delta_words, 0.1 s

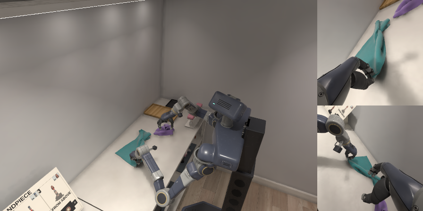R 74 918 1243, 0 100 0, -100 0 3, 61, tips 15 9 125, 24 84 125, 6 85 125, -10 40 66, -21 39 60. L -119 1132 1111, 0 100 0, 49 0 -87, 0, tips 15 -41 124, 24 -54 125, 8 -53 124, -10 -43 56, -22 -42 51. Base. Camera 1179, 1 51 86, 100 -2 0

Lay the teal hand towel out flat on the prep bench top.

R away 1 open 1i500500500m500500500r500500500l500500500 L away 7 tipaway 0t504472486i497512494m498512493r500500500l501500500 B499504503
